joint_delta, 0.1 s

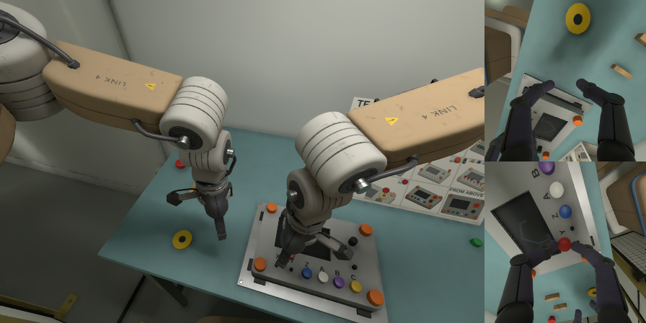R joints 104 4 -107 117 -71 4 58, 283 -89 93, 0 -1 -100, -80 60 -1, 18, tips 0 -19 146, 0 16 146. L joints 106 3 -109 102 -69 11 28, 337 77 106, 0 0 -100, 94 33 0, 34, tips 0 26 146, 0 -25 147. Torso joints 532. Base. Camera 100 5 563, 69 5 -72, 7 -100 0

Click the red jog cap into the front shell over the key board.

R495446494480517495488486t500503500i500497499 L500500500500501499500501t500500500i500500500 B500500500
